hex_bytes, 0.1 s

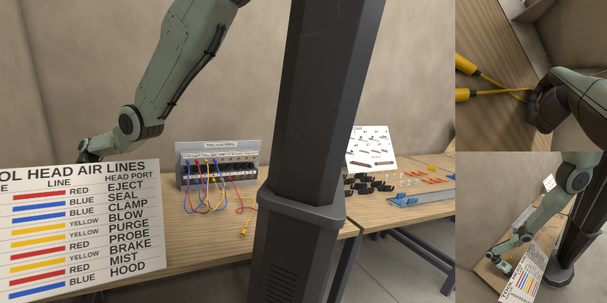R -508 489 591, -36 91 -19, 47 0 -88, 0, tips 22 47 129, 25 64 130, 8 53 89, -13 48 80. Base. Camera 491, 2 32 95, 100 -6 0

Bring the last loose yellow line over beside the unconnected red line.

7F78007CE800800800FFF800818802800800800800800800800800800800800800
